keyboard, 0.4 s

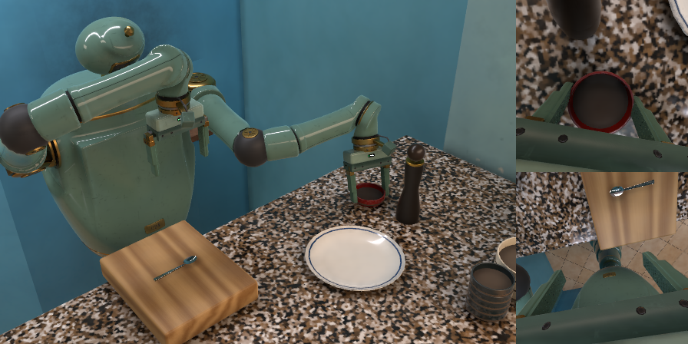R -182 615 1039, 0 100 0, -78 0 -63, 110. L 264 830 1206, 10 95 -29, -95 0 -32, 79. Camera 851, -1 53 85, 100 3 0

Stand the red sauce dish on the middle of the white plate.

L> d1 r32 x10
